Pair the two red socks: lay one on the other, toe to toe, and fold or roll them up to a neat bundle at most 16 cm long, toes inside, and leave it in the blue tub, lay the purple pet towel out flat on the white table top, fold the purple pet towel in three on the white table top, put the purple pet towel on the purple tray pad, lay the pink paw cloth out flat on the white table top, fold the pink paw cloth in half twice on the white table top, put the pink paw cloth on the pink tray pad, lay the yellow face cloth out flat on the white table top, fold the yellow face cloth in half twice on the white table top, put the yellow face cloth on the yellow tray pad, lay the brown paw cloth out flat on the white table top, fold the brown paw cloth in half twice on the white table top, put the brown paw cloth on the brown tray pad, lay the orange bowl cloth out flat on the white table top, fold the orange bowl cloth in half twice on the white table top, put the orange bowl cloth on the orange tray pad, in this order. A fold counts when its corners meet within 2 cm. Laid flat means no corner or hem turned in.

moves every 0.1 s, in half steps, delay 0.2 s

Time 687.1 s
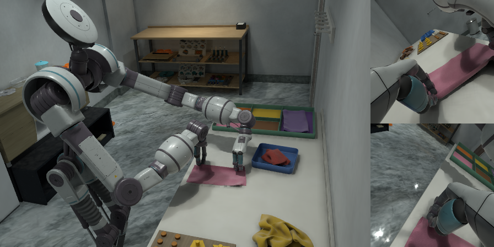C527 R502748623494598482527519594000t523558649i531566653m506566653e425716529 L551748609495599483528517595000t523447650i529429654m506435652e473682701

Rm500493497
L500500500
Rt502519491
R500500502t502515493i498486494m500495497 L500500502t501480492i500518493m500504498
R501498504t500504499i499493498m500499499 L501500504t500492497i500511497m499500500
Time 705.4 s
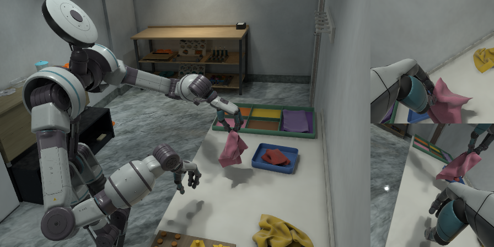C527 R486727547500600500568500573037t521529653i530587655m505587655e376707477 L542686597513599496405514527000t522446650i529427654m506428653e474675710

hold
hold
hold
hold
hold
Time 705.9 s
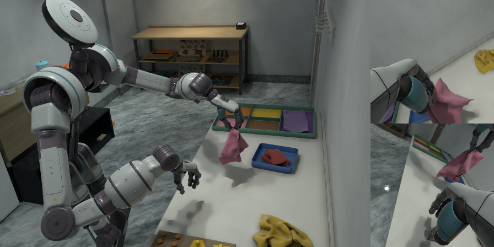C527 R486727547500600500568500573037t521529653i530587655m505587655e376707477 L542685597513599496405514528000t522446650i529427654m506428653e474675710

hold
hold
hold
hold
hold
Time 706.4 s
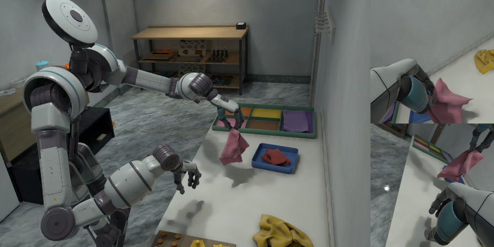C527 R486727547500600500568500573037t521529653i530587655m505587655e376707477 L542685597513599496405514528000t522446650i529427654m506428653e474675710

hold
hold
hold
hold
hold
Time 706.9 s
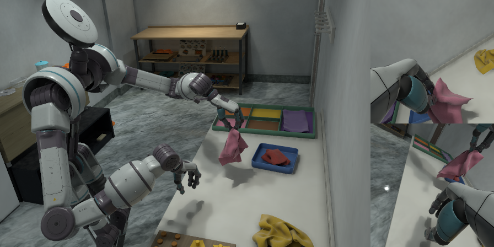C527 R486727547500600500568500573037t521529653i530587655m505587655e376707477 L542685597513599496405514528000t522446650i529427654m506428653e474675710

hold
hold
hold
hold
hold
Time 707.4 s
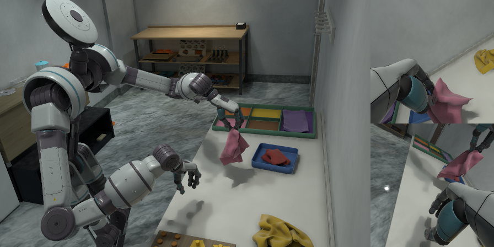C527 R486727547500600500568500573037t521529653i530587655m505587655e376707477 L542685597513599496405514528000t522446650i529427654m506428653e474675710

hold
hold
hold
L490500492
L479500483500500502500
L466502478501500504500
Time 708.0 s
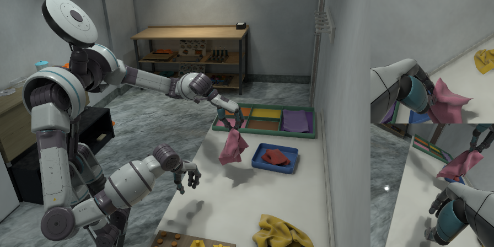C527 R486727547500600500568500573037t521529653i530587655m505587655e376707477 L542685597513599496405514528000t522446650i529427654m506428653e474675710

L457502475501500504500
L454504480503500504500
L455506488503500504500e501502492
L455508496501500504500
L456514506501500504500
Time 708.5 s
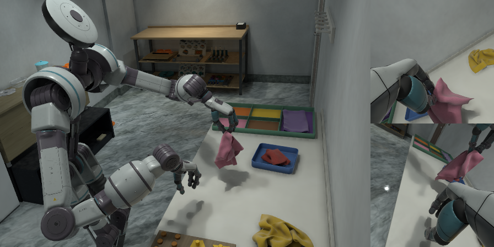C527 R486727547500600500568500573037t521529653i530587655m505587655e376707477 L532686592511599497405511528000t522446650i529427654m506428653e475677706

L462526517
L470532524
L485534529
L498530533
L506528544500500502500
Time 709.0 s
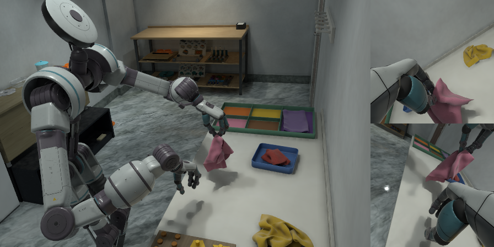C527 R486727547500600500568500573037t521529653i530587655m505587655e376707477 L522692595509600497404509528000t522446650i529427654m506428653e470680712

L508528547e472492552
L509528553
L511526553
L509528549
L510528543
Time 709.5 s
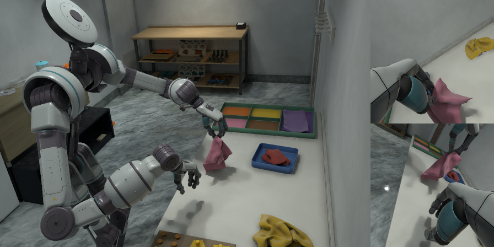C527 R487727547500600500568500573037t521529653i530587655m505587655e376707477 L524699607508600498404508528000t522446650i529427654m506428653e462679724

L509530541
L508532543
L508534543
L507534541
L509534539e474490535
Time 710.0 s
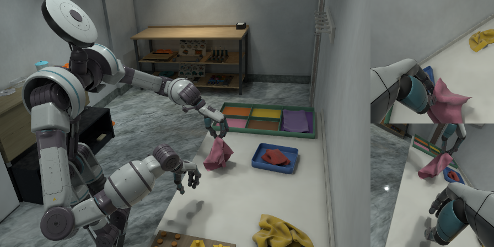C527 R486727547500600500568500573037t521529653i530587655m505587655e376707477 L526707619508600498404508528000t522446650i529427654m506428653e454678735

L509534541
L509534541
L507536539
L507536539
L507536539
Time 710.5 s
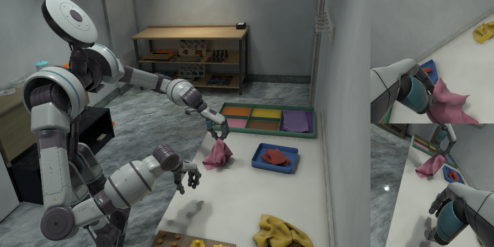C527 R486727547500600500568500573037t521529653i530587655m505587655e376707477 L528716629508600498404508528000t522446650i529427654m506428653e447676743

L507538539
L509538537
L509538537
L509536537
L507538537e481488522
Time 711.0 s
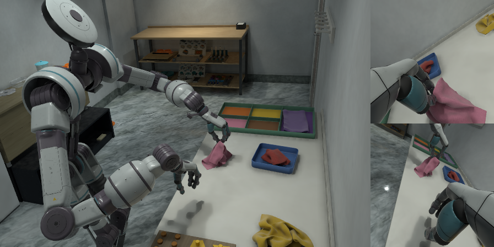C527 R486727547500600500568500573037t521529653i530587655m505587655e376707477 L530726639508600498404508528000t521446650i529427654m506428653e441674749

L507536537
L507534539
L507534541
L508534545
L508530543
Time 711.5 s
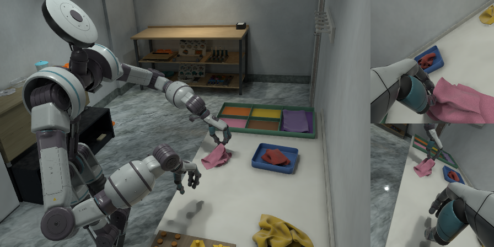C527 R486727547500600500568500573037t521529653i530587655m505587655e376707477 L532736650508600498404508528000t521446650i529427654m506428652e436672754

L507528541
L509524537
L507518531
L504516524
L502508512
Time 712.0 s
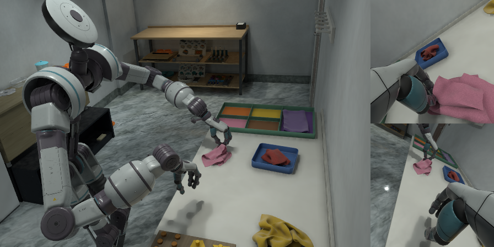C527 R486727547500600500568500573037t521529653i530587655m505587655e376707477 L534743660508600498404508528000t521446650i529427654m506428653e432669757

hold
hold
hold
R504500513502498500500
R509500531504494499500 L500500502
R515500548504490497500
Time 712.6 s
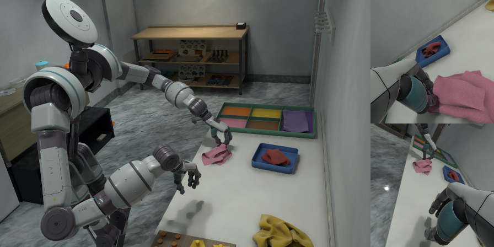C527 R487727547500600500568500573037t521529653i530587655m505587655e376707478 L534744662508600498404508528000t521446650i529427654m506428652e431669758

R517500562504488497500
R521502572506488497500
R521504575507486495500
R519506576507486495500
R519504576507486495500t500501500i500499500m500499500e537516538
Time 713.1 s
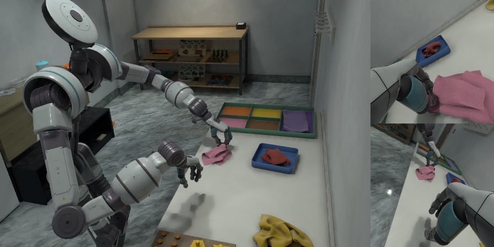C527 R491728562502600504561495579037t521529653i530587655m505587655e385712487 L534744663508600498404508528000t521446650i529427654m506428652e431669758

R521506575507486495500
R521508573508486497500
R519510576510484496500
R521510575509484494500
R521508575507486495500
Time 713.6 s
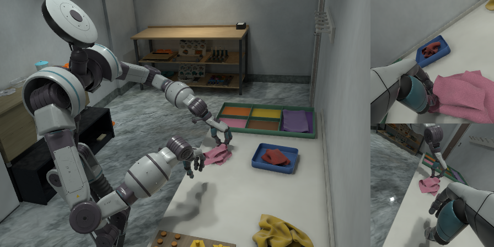C527 R496729582505599511549488586036t521530653i530586655m505586655e395717498 L534744663508600498404508528000t521446650i529427654m506428652e431669758

R521508573507486495500i500499500m500499500
R521510573507486495500
R523512575507486495500
R526512577508486497500
R526516581508488499500t500501500
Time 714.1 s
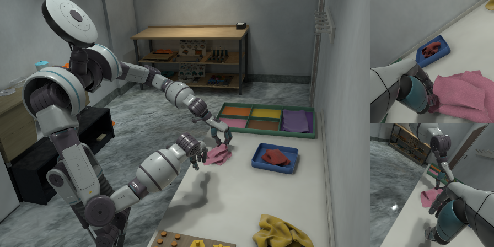C527 R502732603507598518536480591035t521530653i530585655m506585655e405720511 L534744663508600498404508528000t521446650i529427654m506428652e431669758

R527518583508488497500
R525522583508488497500
R521526575508488497500
R520530566508488497500t500501500i500499500m500499500e530494531
R515534548508490497500
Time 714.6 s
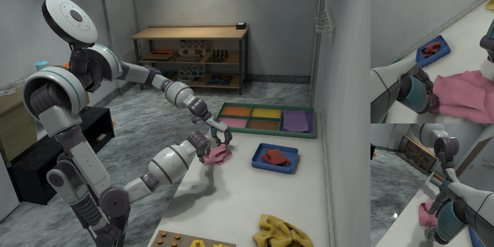C527 R509737624506597525525474593034t521531653i530585655m506585655e414721526 L534744663508600498404508528000t521446650i529427654m506428652e431669758

R512538532506492497500
R505540519504496499500
R502536510
R501524504 L500500500
hold
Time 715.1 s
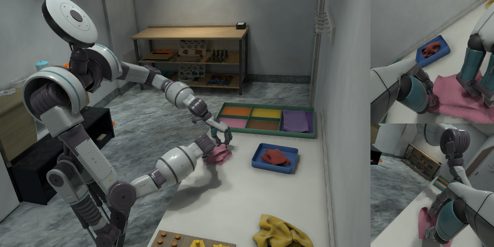C527 R512746635505595530518469594032t521532653i530584655m506584655e417721531 L534744663508600498404508528000t521446650i529427654m506428652e431669758

Rt500499500
hold
R498504498
R497504496
R497504492e496498487
R494504487t500497501
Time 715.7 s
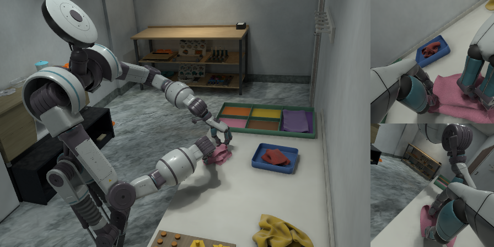C527 R512748635506595530518469594031t521533653i530584655m506584655e417721531 L534745663508600498404508528000t521446650i529427654m506428652e431669758

R491502481t501496501e497492470
R490502479t501495501
R492502477
R490504479t500495501
R490502477t500494501
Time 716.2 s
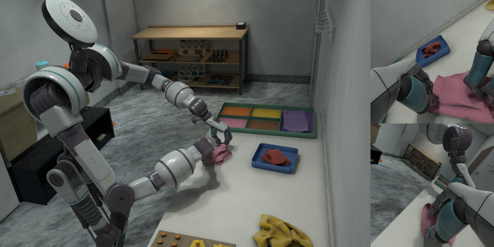C527 R510748631506595530518469593030t521534653i530584655m506584655e415720525 L534744663508600498404508528000t521446650i529427654m506428652e431669758

R490502477
R490504477
R490504477t500494501
R492504479
R495504483
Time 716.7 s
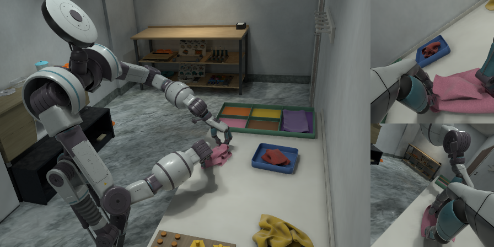C527 R508748627506595530518469593031t521533653i530584655m506584655e413720522 L534744663508600498404508528000t521446650i529427654m506428652e431669758

R496504487
R496504490t500493501
hold
hold
hold
